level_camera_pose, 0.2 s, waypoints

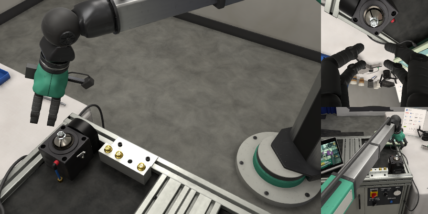R -283 558 509, -37 93 -4, 11 0 -99, 35, tips 18 -26 147, 18 26 146, -18 26 147, -18 -25 147. Camera 776, 0 73 68, 100 0 0
R429639377463593496511500401035t500500500i500500500m500500500r500500500

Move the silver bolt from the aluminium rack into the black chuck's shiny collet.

R429633377463593496511500401036
